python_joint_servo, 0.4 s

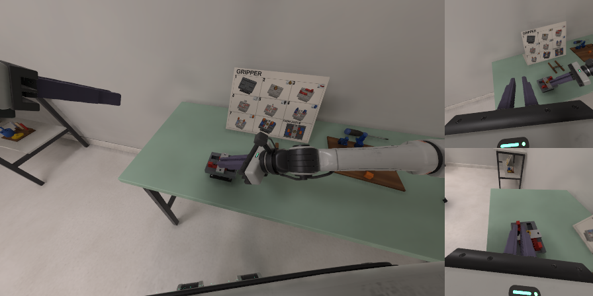R joints 79 56 -104 126 -148 28 47, 459 -45 111, 49 65 -58, 80 -60 0, 8. L joints 76 72 -40 134 -94 72 32, 455 191 376, 69 -43 -58, -53 -85 0, 19. Torso joints 342. Base. Head -7 48. Camera 149 -9 530, 67 -8 -74, -11 -99 0
right.servo_j([1.371, 0.970, -1.815, 2.206, -2.580, 0.492, 0.820])
right.gripper.move(0.008)
left.servo_j([1.334, 1.262, -0.702, 2.343, -1.644, 1.256, 0.551])
left.gripper.move(0.019)
torso.move(0.342)
base.move(0.000, 0.000, 0.000)
head.move(-0.114, 0.831)

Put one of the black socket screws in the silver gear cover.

right.servo_j([1.325, 0.951, -1.799, 2.190, -2.619, 0.488, 0.831])
right.gripper.move(0.000)
left.servo_j([1.333, 1.264, -0.701, 2.343, -1.643, 1.255, 0.550])
head.move(-0.113, 0.831)
